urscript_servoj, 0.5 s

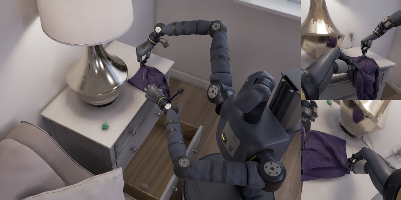R joints 31 125 -57 87 -24 49 120, 335 -649 781, 2 1 -100, 99 17 2, 0, tips 15 53 120, 25 56 127, 5 38 118, -10 43 56, -22 41 51. L joints 84 -21 -92 81 20 -27 108, 334 -432 796, -24 -76 -61, -66 58 -47, 0, tips 13 -42 126, 25 -47 125, 6 -52 128, -12 -74 122, -22 -42 51. Torso joints 392. Camera 692 661 2007, -19 -63 -75, -96 28 1
servoj([0.5388, 2.1874, -0.9917, 1.5173, -0.4147, 0.8614, 2.0962]) # right
rq_move(255) # right
set_thumb([0.015, 0.053, 0.120]) # right
set_index([0.025, 0.056, 0.127]) # right
set_middle([0.005, 0.038, 0.118]) # right
set_ring([-0.010, 0.043, 0.056]) # right
set_little([-0.022, 0.041, 0.051]) # right
servoj([1.4682, -0.3680, -1.6010, 1.4183, 0.3499, -0.4708, 1.8888]) # left
rq_move(255) # left
set_thumb([0.013, -0.042, 0.126]) # left
set_index([0.025, -0.047, 0.125]) # left
set_middle([0.006, -0.052, 0.128]) # left
set_ring([-0.012, -0.074, 0.122]) # left
set_little([-0.022, -0.042, 0.051]) # left
set_torso([0.392])

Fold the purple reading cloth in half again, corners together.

servoj([0.5112, 2.2355, -1.0261, 1.5957, -0.4052, 0.7335, 2.1833]) # right
set_thumb([0.019, 0.074, 0.108]) # right
set_index([0.019, 0.035, 0.117]) # right
set_middle([0.005, 0.037, 0.117]) # right
set_little([-0.022, 0.042, 0.052]) # right
set_thumb([0.020, -0.080, 0.106]) # left
set_index([0.018, -0.031, 0.116]) # left
set_middle([0.004, -0.030, 0.114]) # left
set_little([-0.021, -0.041, 0.051]) # left
